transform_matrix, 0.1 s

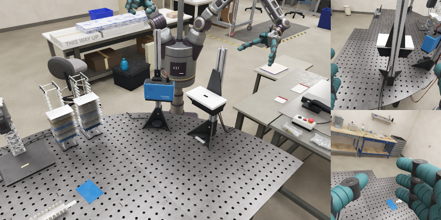R 638 -234 896, 97 19 -17, 24 -90 36, 58, tips 0 -53 232, 37 34 235, 0 34 235, -37 34 235. L 580 550 598, 68 -63 -38, -67 -74 4, 202, tips 0 120 232, 37 -117 234, 0 -117 234, -37 -117 234. Camera 2254 53 1276, -81 -7 -58, -8 100 0
right matrix: 0.087 0.238 0.967 0.638 0.388 -0.903 0.187 -0.234 0.918 0.359 -0.170 0.896; gripper: 0.058; thumb: 0.000 -0.053 0.232; index: 0.037 0.034 0.235; middle: 0.000 0.034 0.235; ring: -0.037 0.034 0.235
left matrix: 0.306 -0.671 0.676 0.580 -0.222 -0.740 -0.635 0.550 0.926 0.044 -0.375 0.598; gripper: 0.202; thumb: 0.000 0.120 0.232; index: 0.037 -0.117 0.234; middle: 0.000 -0.117 0.234; ring: -0.037 -0.117 0.234

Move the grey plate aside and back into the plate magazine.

right matrix: 0.087 0.237 0.968 0.638 0.387 -0.903 0.187 -0.235 0.918 0.359 -0.171 0.897; gripper: 0.038; thumb: 0.000 -0.041 0.232; index: 0.037 0.023 0.235; middle: 0.000 0.023 0.235; ring: -0.037 0.023 0.235
left matrix: 0.305 -0.671 0.676 0.581 -0.224 -0.740 -0.634 0.550 0.926 0.042 -0.376 0.599
